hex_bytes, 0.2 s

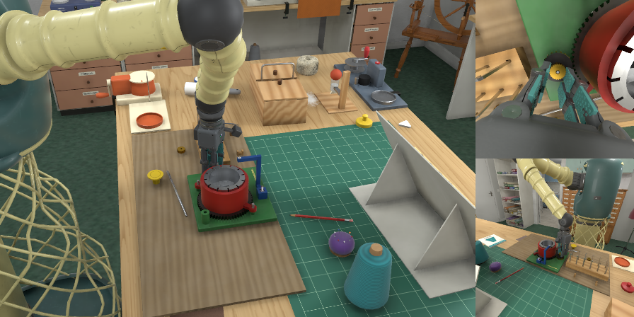R -71 851 1141, 0 100 0, -31 0 -95, 26. Base. Camera 919, 0 58 81, 100 0 0

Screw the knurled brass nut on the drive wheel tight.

8067DE8017FC800A75D09800800800
